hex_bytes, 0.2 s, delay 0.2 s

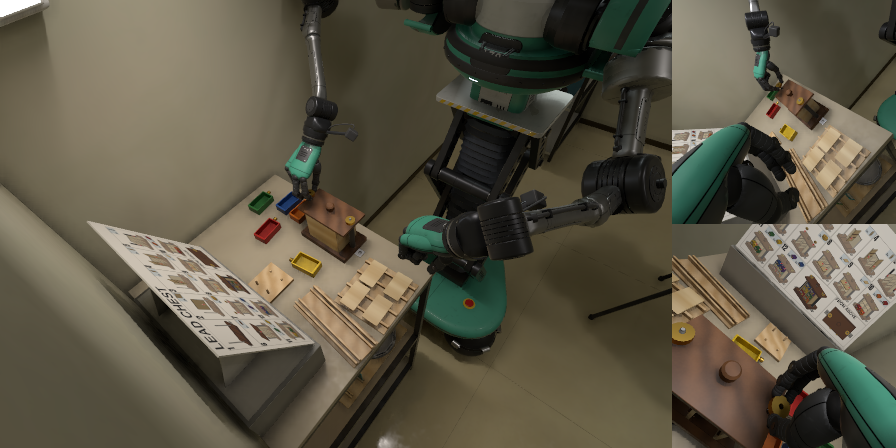R -139 721 700, -4 100 -1, -56 -3 -83, 17, tips 16 29 124, 24 61 125, 5 62 125, -10 43 56, -22 41 51. L 107 563 357, -7 100 -5, 58 0 -81, 13, tips 15 -33 124, 24 -61 125, 7 -61 125, -10 -40 66, -21 -39 60. Base. Camera 1672, -7 78 63, 100 9 0

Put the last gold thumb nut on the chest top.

80280781C8007FF81DFA1800800800800800800800800800800800800800800800800800800800800800DCD800800800800800800800800800800800800800800800800800800
